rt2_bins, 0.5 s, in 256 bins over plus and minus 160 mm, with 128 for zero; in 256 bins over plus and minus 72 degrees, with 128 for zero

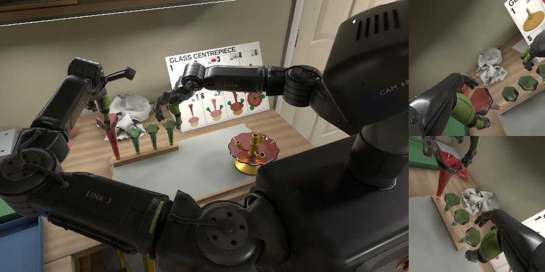R 614 141 138, 0 0 -100, 87 50 0, 65, tips 15 7 125, 24 87 125, 7 87 126, -10 40 66, -21 39 60. L 616 336 211, 0 0 -100, -100 1 0, 80, tips 15 1 124, 24 -94 126, 6 -95 125, -10 -41 66, -21 -39 59. Base. Camera -135 324 700, 71 -30 -63, -39 -92 0

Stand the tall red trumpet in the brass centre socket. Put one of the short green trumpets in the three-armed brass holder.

0 128 128 107 128 128 128 172 128 140 128 128 112 128 128 111 128 128 128 128 128 128 128 129 128 119 128 128 128 119 128 118 128 128 135 128 128 135 128 128 128 126 128 128 128 128 128 128
